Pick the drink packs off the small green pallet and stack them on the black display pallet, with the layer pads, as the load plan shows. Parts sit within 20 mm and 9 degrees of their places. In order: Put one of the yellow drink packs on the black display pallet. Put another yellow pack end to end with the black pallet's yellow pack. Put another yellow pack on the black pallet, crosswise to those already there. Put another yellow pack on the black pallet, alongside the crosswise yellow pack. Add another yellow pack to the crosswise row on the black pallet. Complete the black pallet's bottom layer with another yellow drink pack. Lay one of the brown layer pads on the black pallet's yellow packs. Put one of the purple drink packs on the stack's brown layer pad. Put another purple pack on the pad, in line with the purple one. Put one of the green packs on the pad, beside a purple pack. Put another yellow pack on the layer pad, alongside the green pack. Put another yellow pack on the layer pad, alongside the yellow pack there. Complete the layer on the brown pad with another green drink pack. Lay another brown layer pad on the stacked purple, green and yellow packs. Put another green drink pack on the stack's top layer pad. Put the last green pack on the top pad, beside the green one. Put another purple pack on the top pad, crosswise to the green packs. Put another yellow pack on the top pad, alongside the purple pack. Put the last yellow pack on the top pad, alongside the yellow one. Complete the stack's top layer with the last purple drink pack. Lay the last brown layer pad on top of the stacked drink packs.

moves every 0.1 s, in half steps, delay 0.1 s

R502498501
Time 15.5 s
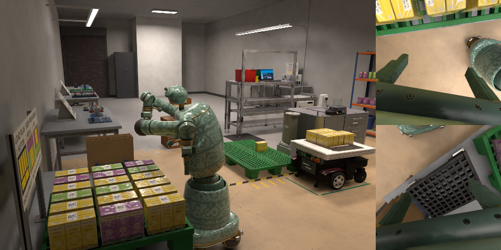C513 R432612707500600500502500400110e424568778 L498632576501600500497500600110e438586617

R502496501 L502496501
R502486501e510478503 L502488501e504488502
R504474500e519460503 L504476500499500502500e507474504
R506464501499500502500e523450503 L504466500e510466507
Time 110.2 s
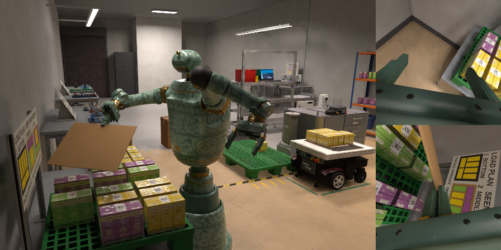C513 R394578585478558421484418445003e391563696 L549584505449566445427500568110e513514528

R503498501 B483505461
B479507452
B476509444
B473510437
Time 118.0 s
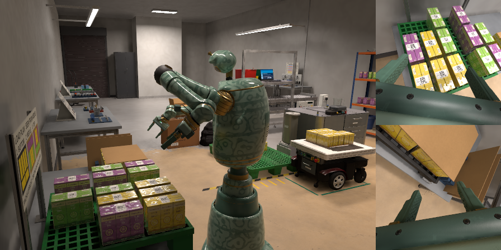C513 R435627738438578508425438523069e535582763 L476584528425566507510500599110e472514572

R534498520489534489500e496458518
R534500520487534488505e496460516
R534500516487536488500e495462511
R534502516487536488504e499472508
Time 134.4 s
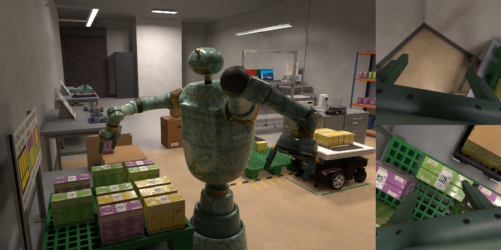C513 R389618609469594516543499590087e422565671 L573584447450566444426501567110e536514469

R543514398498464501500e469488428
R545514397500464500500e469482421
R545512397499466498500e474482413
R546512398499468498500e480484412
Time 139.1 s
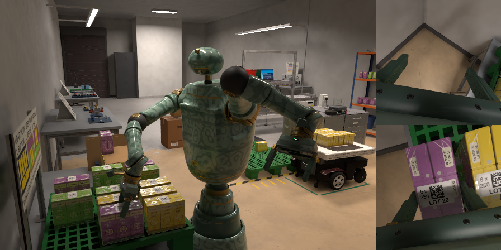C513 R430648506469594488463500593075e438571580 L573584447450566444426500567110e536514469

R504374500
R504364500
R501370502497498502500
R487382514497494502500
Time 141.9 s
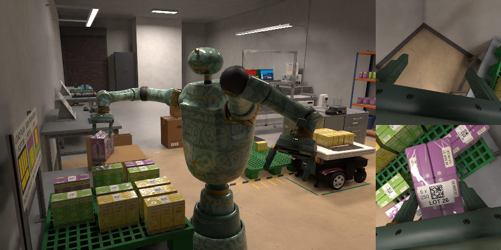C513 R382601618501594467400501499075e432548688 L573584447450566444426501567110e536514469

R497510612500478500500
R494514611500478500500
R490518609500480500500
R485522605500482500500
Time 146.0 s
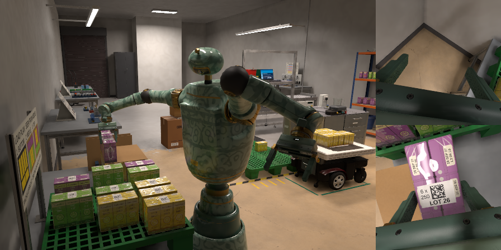C513 R374625675512594468407500463081e436552692 L573584447450566444426500567110e536514469

R494432469500514500500
R489434435500518500500
R485450408500522500500
R482468395500524500503
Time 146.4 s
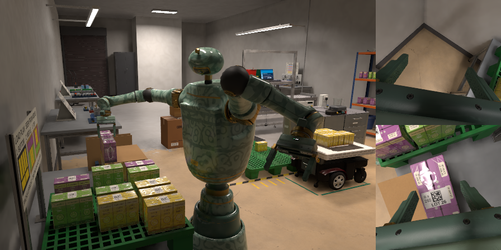C513 R373613668509594467404500473081e439551694 L573584447450566444426501567110e536514469

R477482389500526500500
R472492389498530501500
R469502391497532499500
R467508392497534499504
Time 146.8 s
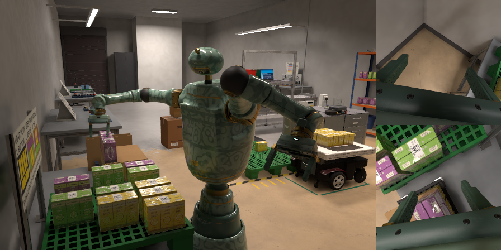C513 R368609645502594466400500493084e433550689 L573584447450566444426501567110e536514469

R465512393498538501500e458498450
R466514395498540501500
R466514400498538501500
R466518402500538500503
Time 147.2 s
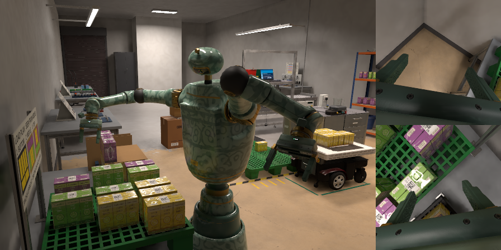C513 R360611622493594466402500520088e425550678 L573584447450566444426501567110e536514469

R468518403501540502500
R475518402499540503500
R480520403498540501500
R485520400500540500500
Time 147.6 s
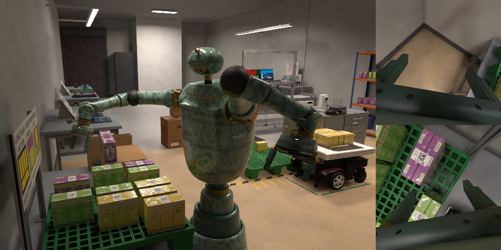C513 R353615601484594470412500547091e417552664 L573584447450566444426501567110e536514469

R494522396500540500500
R503522395501538502500
R517524396501536502500
R529524396498534501500
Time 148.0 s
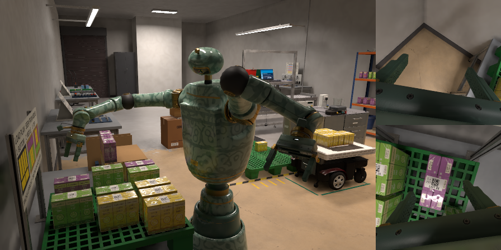C513 R352619579477594476429500570091e412555645 L573584447450566444426501567110e536514469

R537524399498530501500
R543522400500528500500
R544524402501526502500
R545524404501524502500
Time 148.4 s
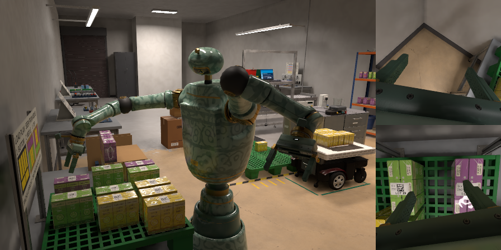C513 R359625557472594481447501585091e412557627 L573584447450566444426501567110e536514469

R542522412500520500500
R537518427500516500500
R527514446498510501500
R519510464498506501500
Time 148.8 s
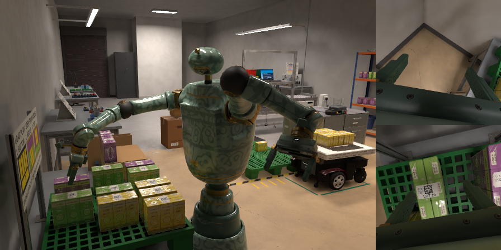C513 R368630538469594487460500592091e417561608 L573584447450566444426501567110e536514469

R509504483500504500500
hold
hold
hold
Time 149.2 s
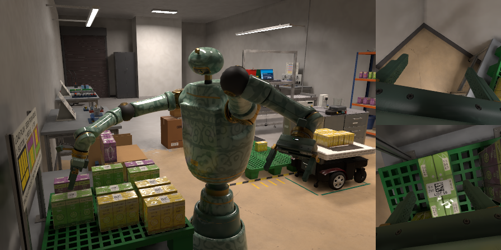C513 R370631533469594488464500593091e419562602 L573584447450566444426500567110e536514469

R500514500
R502532499499498503500
R502544499
R500544500500498500500
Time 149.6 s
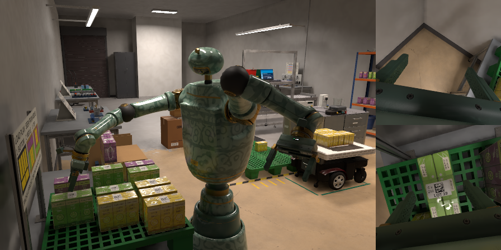C513 R370634533468594487463500593091e420564602 L573584447450566444426500567110e536514469

R501544502
R503542501
R501536502
R500524500
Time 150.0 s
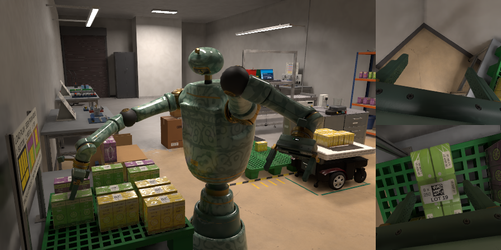C513 R370644533468594487462500593091e422570599 L573584447450566444426500567110e536514469

R500512500
hold
hold
R501498502500500500472
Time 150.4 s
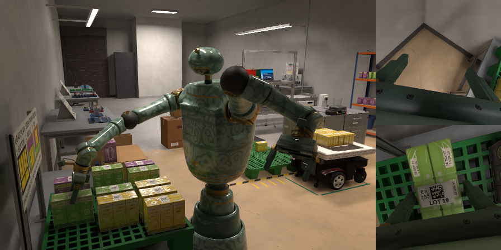C513 R370648533468594487462500593091e424572598 L573584447450566444426500567110e536514469

hold
hold
hold
R500496500
R500474500
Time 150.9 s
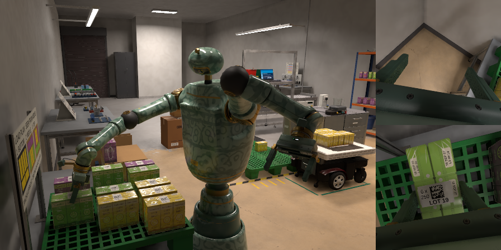C513 R370648533468594487462500593074e424572598 L573584447450566444426500567110e536514469

R500446500
R499404498
R502370499497500504500
R502358499
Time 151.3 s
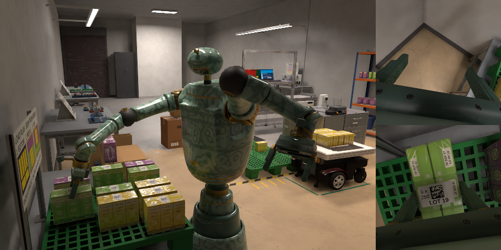C513 R370640533469594488462499593075e421567601 L572584447450566444426501567110e536514469

R500368504
R503388530
R505404562
R509420589
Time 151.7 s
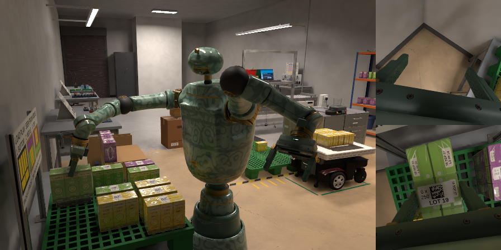C513 R371616535469594488462499592075e415552609 L573584447450566444426500567110e536514469

R511434602
R512444608
R512450608e499468613
R515452609e508474612
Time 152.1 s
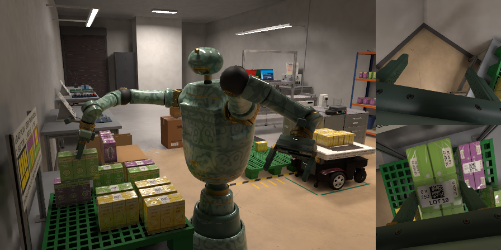C513 R373604556468594488462499592075e411544632 L573584447450566444426500567110e536514469

R516454610e516482610
R516456610e524486608
R518460609e532490606
R520462608e539500606
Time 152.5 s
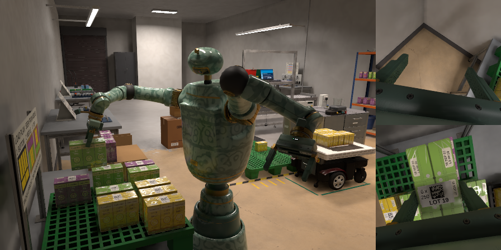C513 R376598580469594488462500592075e414541655 L573584447450566444426501567110e536514469

R521462610e547504604
R521466610e555512598
R520466608497502504500e560518595
R522468612e568524588
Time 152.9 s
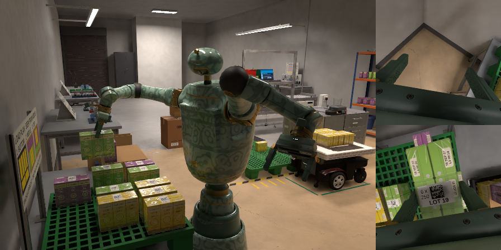C513 R380593603469594487462500592075e424542677 L572584447450566444426501567110e536514469

R521468610
R521470610
R521472610
R521474610
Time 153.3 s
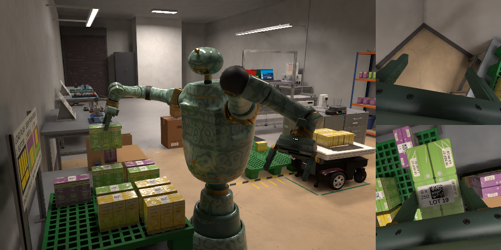C513 R384590627469594487462500593075e439548694 L573584447450566444426501567110e536514469

R521474610499502503500e579542547
R522476612e576542537
R521476610
R520478613
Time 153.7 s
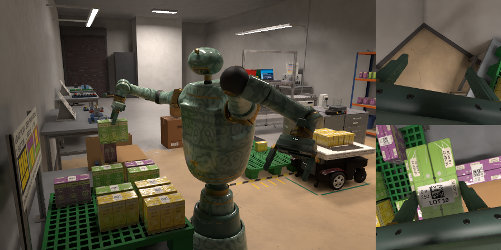C513 R389587650469594488462500593075e456556705 L573584447450566444426501567110e536514469

R520480613
R520482613
R519484611e558508513
R515486613e552506510
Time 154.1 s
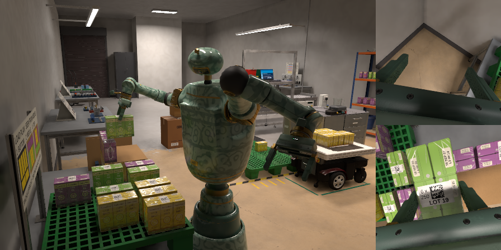C513 R393586674469594487462500593075e471560710 L573584447450566444426501567110e536514469

R515488613e543502508
R515492613
R513500612
R504510610
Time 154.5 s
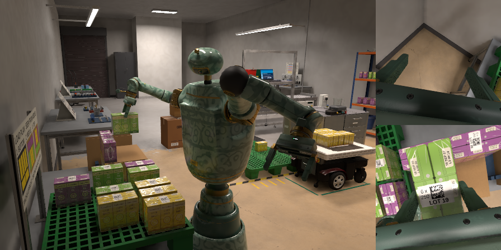C513 R396586698469594487462501593075e480560711 L573584447450566444426501567110e536514469

R498522607501502502500e500502500
R491536599
R483546592
R474556581
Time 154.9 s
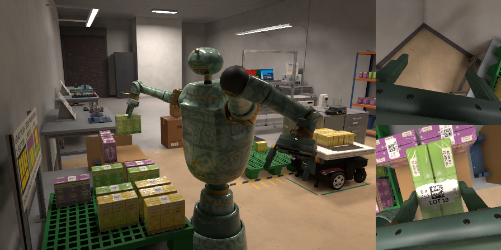C513 R395594721468594487463501593075e481561711 L573584447450566444426501567110e536514469

R471562571
R470560556e439514486
R472550543e442512482
R478532526
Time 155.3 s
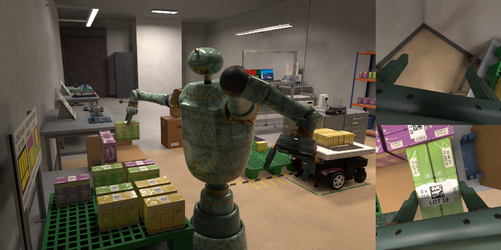C513 R389610737468594486463501593075e470563709 L573584447450566444426501567110e536514469

R486516517
R494498506
hold
hold
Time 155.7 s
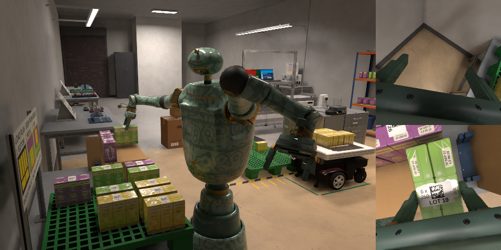C513 R386618741468594487463500593075e463564707 L573584447450566444426501567110e536514469

hold
R502486499
R496492497
R490504494
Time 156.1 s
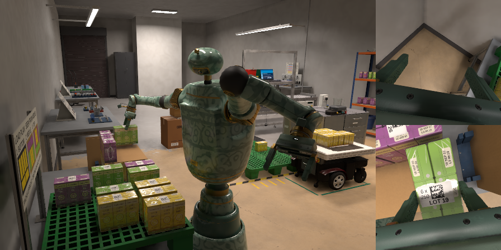C513 R386618741468594487463500593075e463564707 L573584447450566444426501567110e536514469

R488512491501500502500
R493514492501500502500
R497510495
R502506499
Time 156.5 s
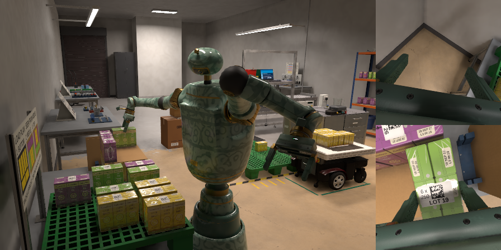C513 R383622740468594488463500593075e461565706 L572584447450566444426501567110e536514469

R501508497500500500510
R502504499501500502506
hold
hold
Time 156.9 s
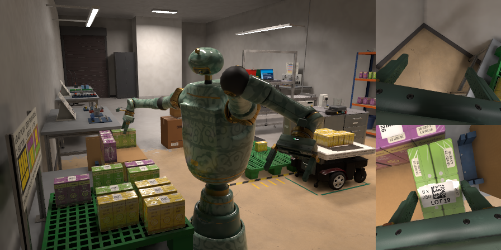C513 R382624739468594488463499593081e459566705 L573584447450566444426500567110e536514469

hold
hold
hold
hold
R500476500
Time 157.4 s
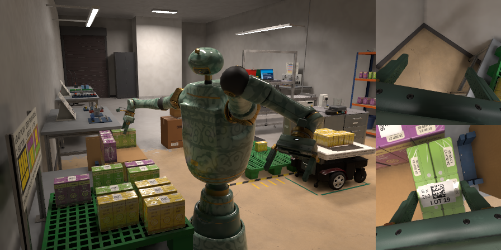C513 R383625739467594488463499593081e460566705 L573584447450566444426500567110e536514469

R500450496
R499432470
R497428442e531492515
R494440416e534502511
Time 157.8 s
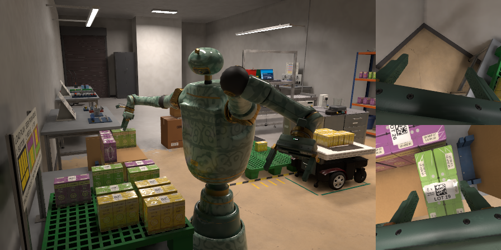C513 R382616737467594488463499593081e463563707 L573584447450566444426501567110e536514469

R492460399e525508507
R490474389497500499500e515510503
R493482385
R497488385
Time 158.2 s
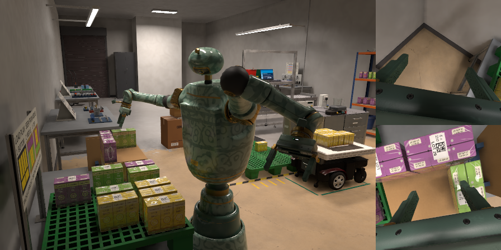C513 R381606717467594489463498593081e469564708 L573584447450566444426501567110e536514469

R504494385497500499503
R509500385e495514496
R511504386
R513506385
